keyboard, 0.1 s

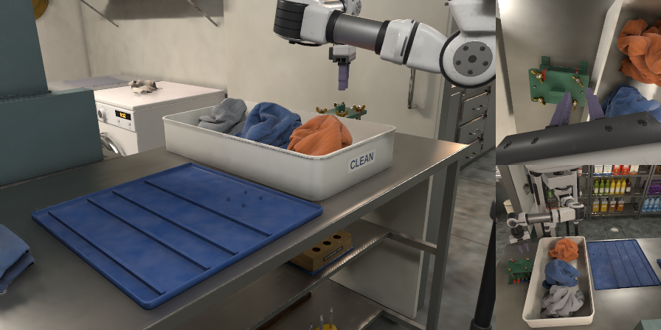R 284 208 1303, 0 100 0, -40 0 -92, 27. Base. Camera 403, -1 33 94, 100 3 0

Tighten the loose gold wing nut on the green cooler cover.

> r9
